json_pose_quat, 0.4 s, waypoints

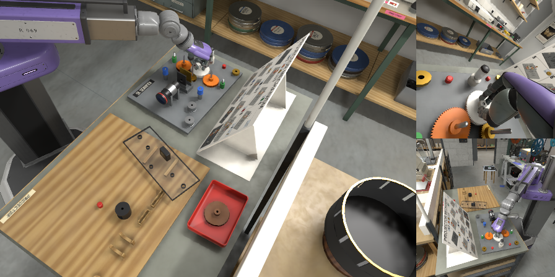R 349 642 43, 0 0 -100, 43 90 0, 9, tips 14 34 121, 24 58 122, 6 58 123, -8 29 65, -17 31 57. Base. Camera 1033 111 842, -42 37 -83, 59 80 6
{"arm": {"position": [0.349, 0.642, 0.043], "rotation": [0.000, 0.222, 0.975, 0.000], "gripper": 0.009, "thumb": [0.014, 0.034, 0.121], "index": [0.024, 0.058, 0.122], "middle": [0.006, 0.058, 0.123], "ring": [-0.008, 0.029, 0.065], "little": [-0.017, 0.031, 0.057]}, "base": [0.000, 0.000, 0.000]}

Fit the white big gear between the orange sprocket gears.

{"arm": {"position": [0.349, 0.642, 0.041], "gripper": 0.011, "thumb": [0.015, 0.033, 0.122], "index": [0.024, 0.060, 0.122], "middle": [0.006, 0.059, 0.123], "ring": [-0.008, 0.028, 0.064], "little": [-0.016, 0.031, 0.058]}}
